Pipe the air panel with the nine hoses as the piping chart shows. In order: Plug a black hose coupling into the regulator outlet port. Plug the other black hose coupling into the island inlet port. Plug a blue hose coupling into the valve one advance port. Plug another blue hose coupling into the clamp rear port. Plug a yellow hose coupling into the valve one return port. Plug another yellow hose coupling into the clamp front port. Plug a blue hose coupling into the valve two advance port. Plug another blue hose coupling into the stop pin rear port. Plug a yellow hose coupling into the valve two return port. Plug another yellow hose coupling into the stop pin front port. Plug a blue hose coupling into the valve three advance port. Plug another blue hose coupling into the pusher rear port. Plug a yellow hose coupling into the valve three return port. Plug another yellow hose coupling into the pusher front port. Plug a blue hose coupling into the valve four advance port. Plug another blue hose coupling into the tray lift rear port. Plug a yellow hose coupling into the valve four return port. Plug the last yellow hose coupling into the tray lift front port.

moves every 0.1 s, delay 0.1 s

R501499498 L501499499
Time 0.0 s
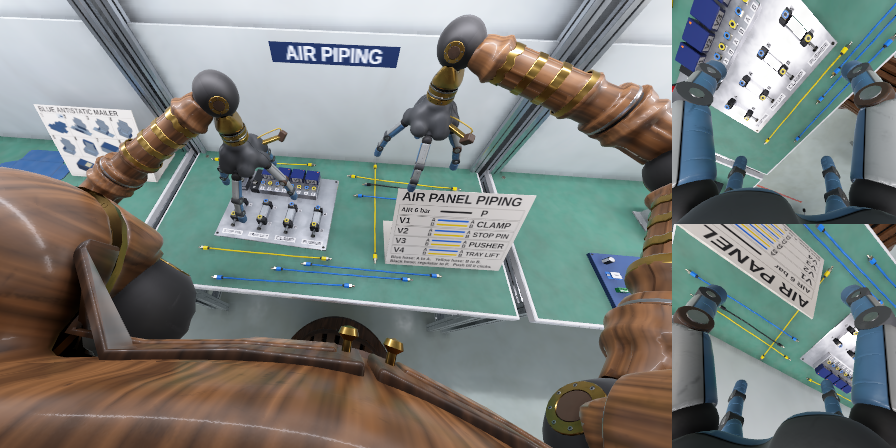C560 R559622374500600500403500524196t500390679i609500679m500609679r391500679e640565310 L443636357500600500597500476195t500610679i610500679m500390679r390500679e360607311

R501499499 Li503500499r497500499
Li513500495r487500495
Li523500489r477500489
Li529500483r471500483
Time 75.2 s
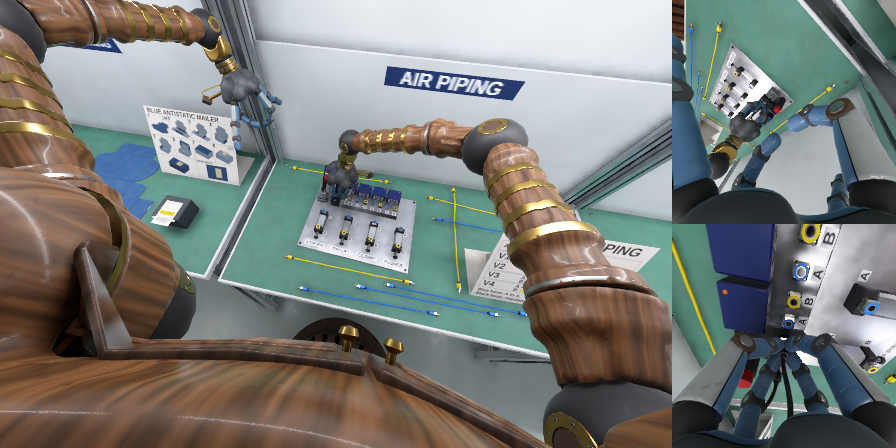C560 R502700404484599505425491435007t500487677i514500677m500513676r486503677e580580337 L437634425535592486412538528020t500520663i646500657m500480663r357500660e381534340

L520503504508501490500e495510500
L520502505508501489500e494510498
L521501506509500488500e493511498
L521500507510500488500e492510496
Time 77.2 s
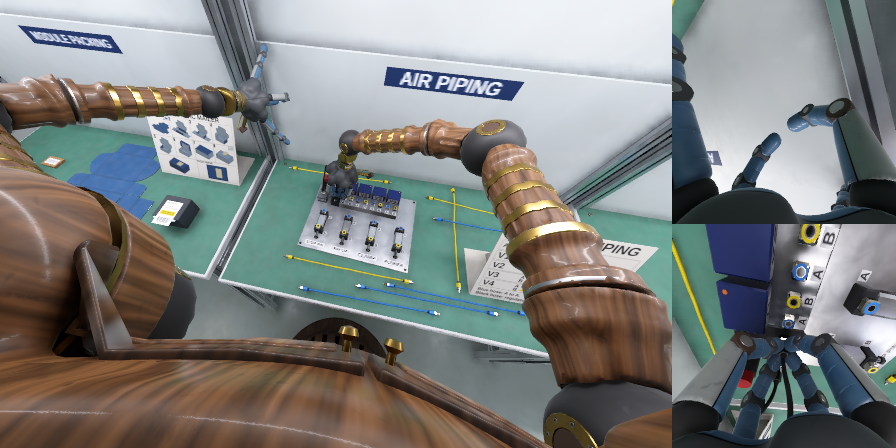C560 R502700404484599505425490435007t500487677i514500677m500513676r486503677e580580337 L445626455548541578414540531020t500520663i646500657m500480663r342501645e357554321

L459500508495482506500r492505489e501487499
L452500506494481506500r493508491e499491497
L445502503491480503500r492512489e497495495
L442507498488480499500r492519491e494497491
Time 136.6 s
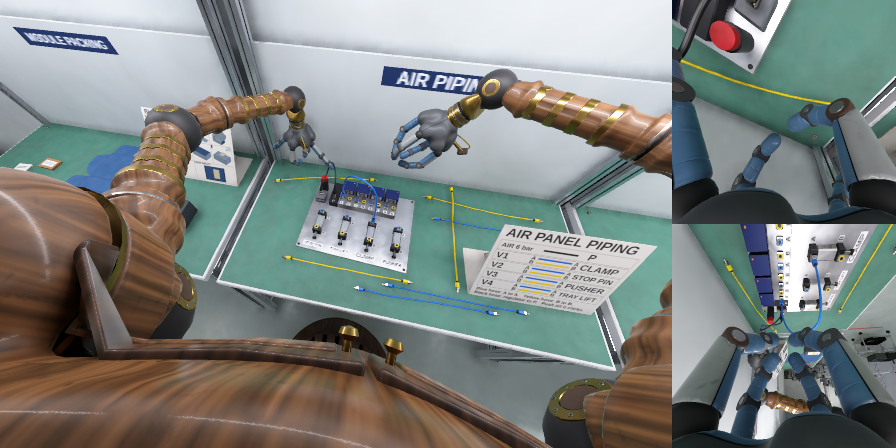C560 R553634390443581511427456447027t500477678i523500679m500523679r477500679e652564296 L461690441498600500457499410020t500520663i653499650m500480663r355500659e406588357

L487502491i503500494
L486502493i503500494
L485501495i503501494
L485500498i503501494
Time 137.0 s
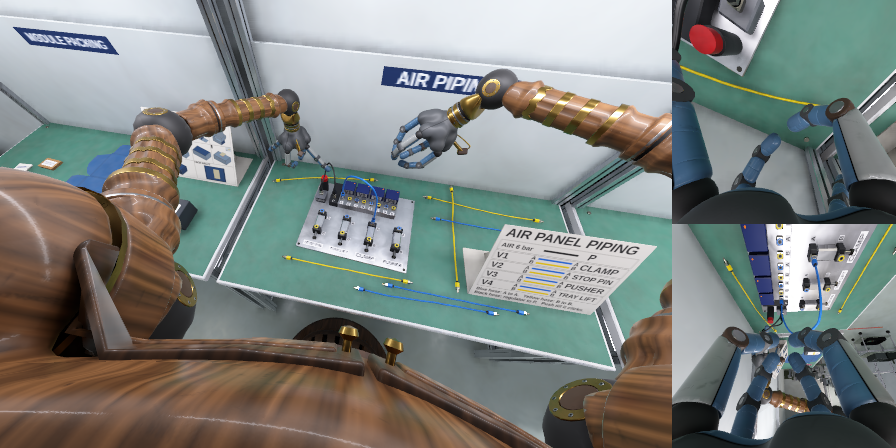C560 R553634390443581511427456447027t500477678i523500679m500523679r477500679e652564296 L455691438498600500457499410020t500520663i653499650m500480663r355500659e400589354

L485499500i502502495e499499500
L485499500i502502495e499498500
L484498501i502502495
L484499501i502501495
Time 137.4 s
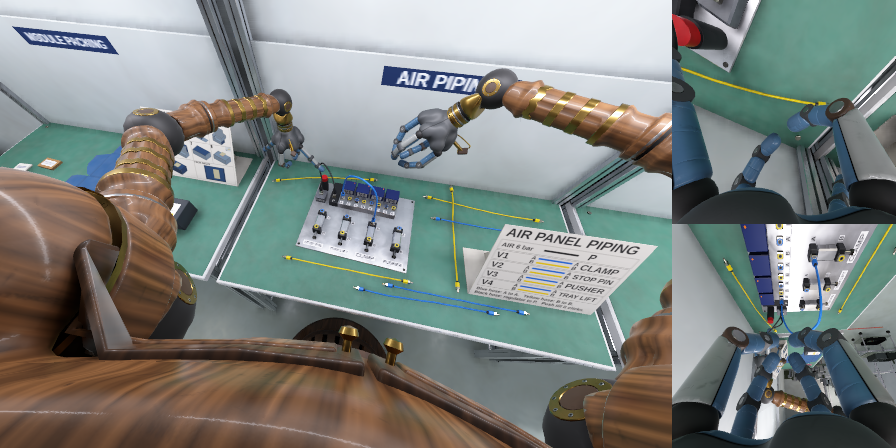C560 R553634390443581511427456447027t500477678i523500679m500523679r477500679e652564296 L448691439499600500457499410020t500520663i653500650m500480663r355500659e397587353

L486500500i502501495
L490500500i502500495
L494499500i502500495
L497498499i502500495
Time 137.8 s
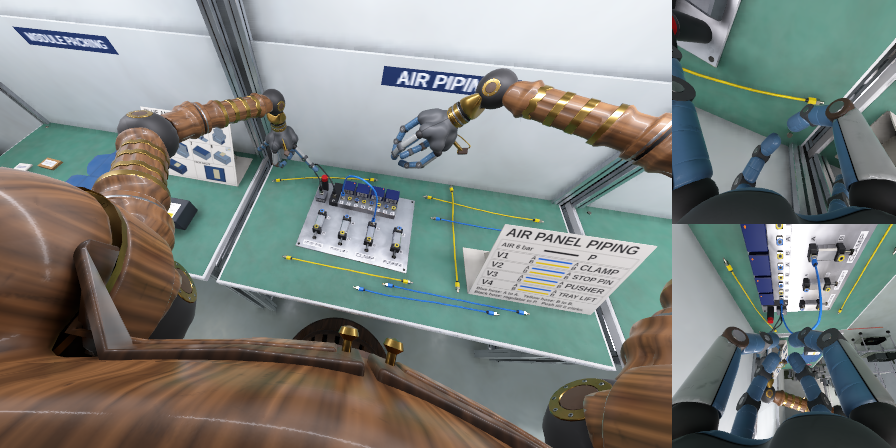C560 R553634390443581511427456447027t500477678i523500679m500523679r477500679e652564296 L444691439499600500457499410020t500520663i653501650m500480663r355500659e396588352

Li502500496
Li501499496
Li501499496
L499499497i501499496
L497498494i501499496
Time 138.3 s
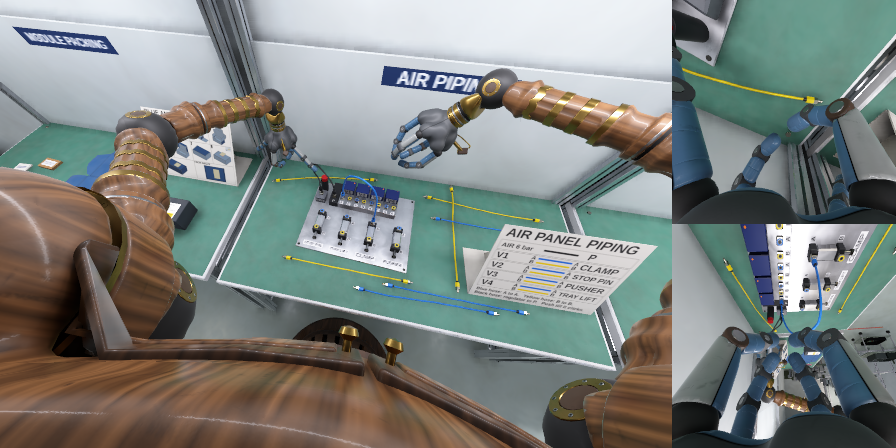C560 R553634390443581511427456447027t500477678i523500679m500523679r477500679e652564296 L443691439498600500457499410020t500520663i653500650m500480663r355500659e395588351

L495497490i501500496
L493496485i501500496
L492496482i502501496e488496494
L492496481i498500502
